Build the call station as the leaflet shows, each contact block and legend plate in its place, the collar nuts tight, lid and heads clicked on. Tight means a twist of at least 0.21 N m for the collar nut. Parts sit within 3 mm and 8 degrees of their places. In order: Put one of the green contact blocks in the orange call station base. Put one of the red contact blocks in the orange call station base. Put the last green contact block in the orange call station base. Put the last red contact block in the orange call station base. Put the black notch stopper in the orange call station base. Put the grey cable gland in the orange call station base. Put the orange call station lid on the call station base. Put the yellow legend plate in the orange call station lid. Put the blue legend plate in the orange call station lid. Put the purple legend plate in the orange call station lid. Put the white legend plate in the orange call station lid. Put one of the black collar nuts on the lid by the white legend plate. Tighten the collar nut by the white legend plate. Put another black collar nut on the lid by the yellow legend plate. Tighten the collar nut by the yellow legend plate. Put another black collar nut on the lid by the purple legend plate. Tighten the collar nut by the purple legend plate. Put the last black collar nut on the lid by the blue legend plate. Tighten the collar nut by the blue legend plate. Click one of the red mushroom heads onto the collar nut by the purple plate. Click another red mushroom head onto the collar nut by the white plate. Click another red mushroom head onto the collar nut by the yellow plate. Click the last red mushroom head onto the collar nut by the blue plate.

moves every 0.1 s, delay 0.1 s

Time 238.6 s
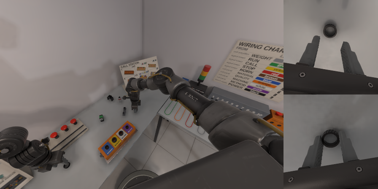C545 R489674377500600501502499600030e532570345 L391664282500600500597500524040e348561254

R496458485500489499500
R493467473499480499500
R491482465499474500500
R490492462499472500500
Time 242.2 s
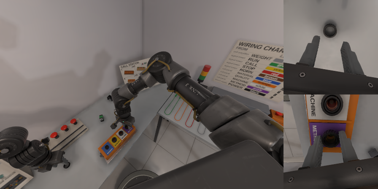C545 R476662333500600500410500544030e523554344 L391664282500600500597500524040e348561254

R499500499500546499500
R499500499499557500500
R499500499499558501500
R499500499500558501500
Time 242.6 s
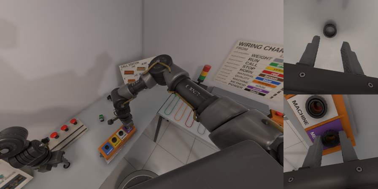C545 R476662333501600501435500576030e525558344 L391664282500600500597500524040e348561254

R499500499500559500500
R499500499500559500500
R499500499500558501500
R499500499500559501500
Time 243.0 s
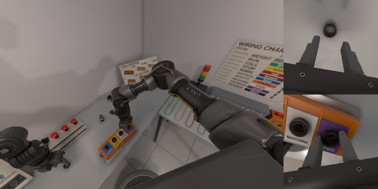C545 R476662333501600500523500597030e528564345 L391664282500600500597500524040e348561254

R499500499500558500500e502504500
R499500499500558500500e500499500
R499500499500558500500e501502500
R499500499500558500500e501501500
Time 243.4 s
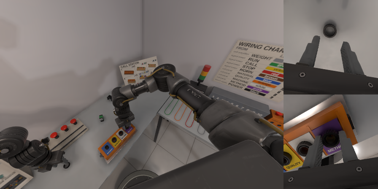C545 R476662333500600500588500548030e529567345 L391664282500600500597500524040e348561254

R499500499500557500500e501500500
R499500499500557500500e500498500
R499500499500558500500e500501500
R499500499500558500500e500499500
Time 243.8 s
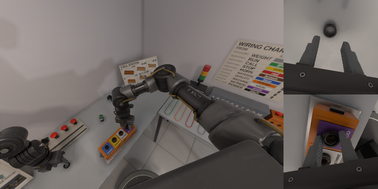C545 R476662333500600500595500469030e529568345 L391664282500600500597500524040e348561254

R499500499500558501500
R499500499500558501500e500500500
R499500499500558500500e500499500
R499501499500558500500e499496500
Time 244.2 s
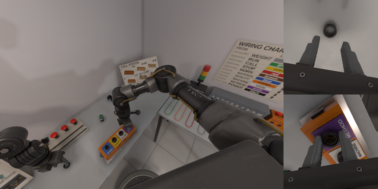C545 R476662333500600500540500408030e530568345 L391664281500600500597500524040e348561254

R499501499500558500500
R499501499500557500500e501502500
R499501499500553500500e500499500
R499501498500534500500
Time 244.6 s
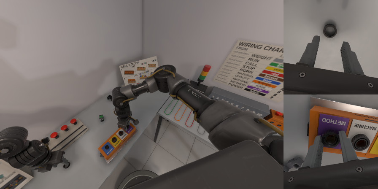C545 R476662333500600500459500409030e530568345 L391664282500600500597500524040e348561254

R499500498500514500500
hold
hold
R500500499500500500500
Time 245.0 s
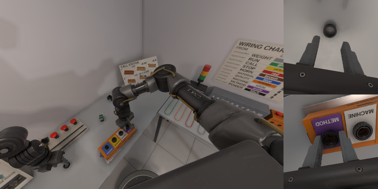C545 R476662333500600500433500425030e530568345 L391664282500600500597500524040e348560254

hold
hold
hold
R500500500500500500500
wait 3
R500500500500500500510
hold
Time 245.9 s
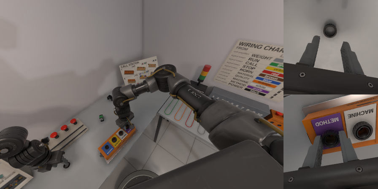C545 R476662333500600500433500426030e530568345 L391664282500600500597500524040e348560254

hold
hold
hold
R500500499501484500500
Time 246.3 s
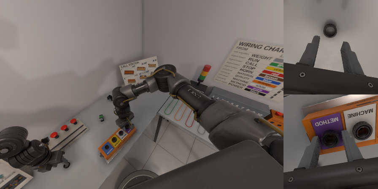C545 R476662333500600500433500426040e530568345 L391664282500600500597500524040e348560254

R499500499501462500500
R499500499500447500500e493487499
R500500499500442500500
R500500499500442500500
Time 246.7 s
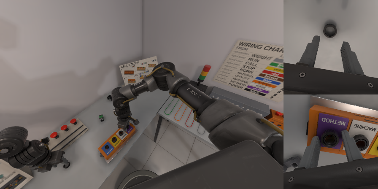C545 R476662333500600500482500402040e528565345 L391664282500600500597500524040e348561254

R500500500500443500500e492484498
R500499500500443500500
R500499500500442500500
R500500499500442500500
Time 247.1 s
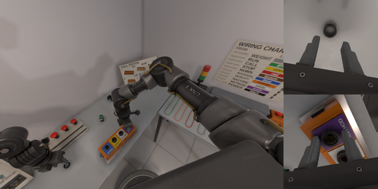C545 R476663333500600500561500420040e526559344 L391664282500600500597500524040e348561254

R500500500500443500500e491485496
R501499500500443500500
R501499500500443500500
R500499500500443500500e496493498
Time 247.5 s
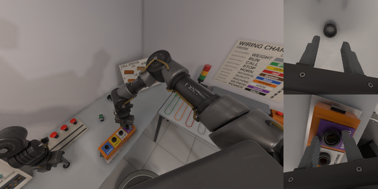C545 R476661332500600500598500481040e522552343 L391663281500600500597500524040e348560254

R500500500500443500500e500503500
R500500500500442500500
R501501501500442500500e500501500
R500500500500442500500e503503502
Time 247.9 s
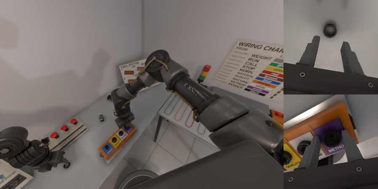C545 R476662333500600500574500568040e521552342 L391664282500600500597500524040e348561254

R500500499500443500500e503502502
R500499500500442500500e499497500
R500499500500442500500e498497499
R500500500500443500500e500501500
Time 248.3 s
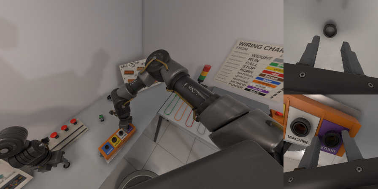C545 R476662333500600500500500600040e521552343 L391664282500600500597500524040e348561254

R501501500500443500500e500500500
R500499501500442500500e500500500
R500500500500442500500e500500500
R500500500500457500500
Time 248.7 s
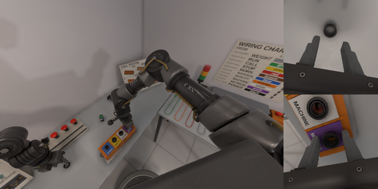C545 R476662333500600500426500567040e521552342 L391664282500600500597500524040e348561254

R501500499500480500500
R500499500
hold
R500500500500500500460
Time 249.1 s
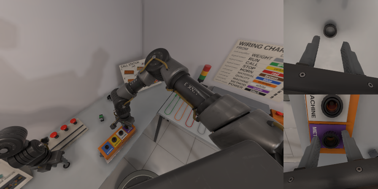C545 R476661333500600500410500544040e521550342 L391663282500600500597500524040e348560254

hold
hold
hold
hold
R499500500500515500500
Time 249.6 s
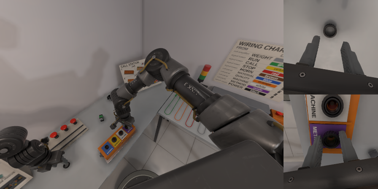C545 R476661333500600500410500544031e520550342 L391663282500600500597500524040e348560254

R499500500500537500500
R500500500500552501500
R500500500500557501500
R500500500500558500500
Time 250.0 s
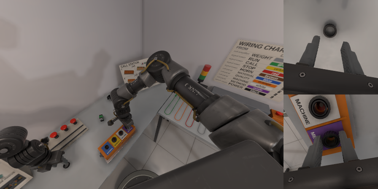C545 R476661333500600500437500578031e523554343 L391663282500600500597500524040e348560254

R500500499500558500500
R500500499500557500500
R500500499500557500500
R500500498500557500500
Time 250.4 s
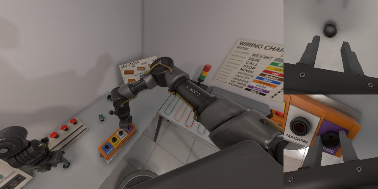C545 R476662333500600500505500600031e526560345 L391663281500600500597500524040e348560254

R500500498500558500500
R500500498500557500500
R500500497500557500500e503506500
R500500497500558500500e501500500
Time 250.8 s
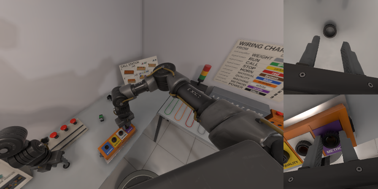C545 R476662333500600500583500555031e529567345 L391663281500600500597500524040e348560253

R499500497500557500500
R499500497500557500500e498501499
R498500497499558500500e498501499
R498500497499557500500e499496500
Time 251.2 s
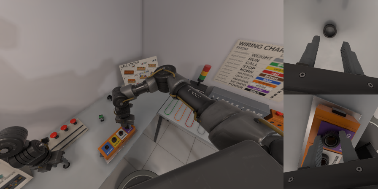C545 R476662333500600500597500476031e530568345 L391664281500600500597500524040e348561254

R498500497500558501500e499500500
R498500497500558501500e499498500
R497500497499558501500
R497500498499558501500e500500500
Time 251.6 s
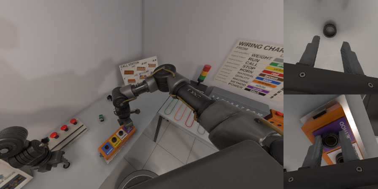C545 R477662333500600500548500412031e529567345 L391664282500600500597500524040e348560254

R497500498500558501500
R497500498500557501500e499498500
R497500499500558501500e500500500
R497500499500543501500
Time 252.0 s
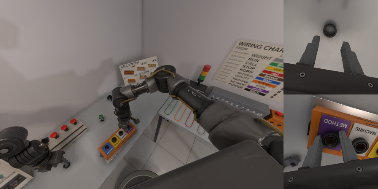C545 R477662333501600500467500406031e529568345 L391664282500600500597500524040e348561254

R497500499500521501500
hold
hold
R500500500500500500500
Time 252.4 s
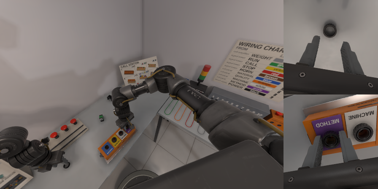C545 R476662333501600500434501425031e529569345 L391664282500600500597500524040e348561254

hold
hold
hold
R500500500500500500500
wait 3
R500500500500500500510
